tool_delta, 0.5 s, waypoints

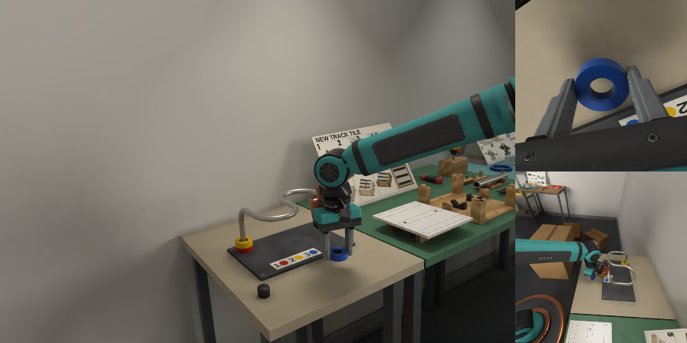R 167 448 854, 0 100 0, -97 0 -25, 50. Camera 501, -2 25 97, 100 9 0

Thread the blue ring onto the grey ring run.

R494498344500500485497
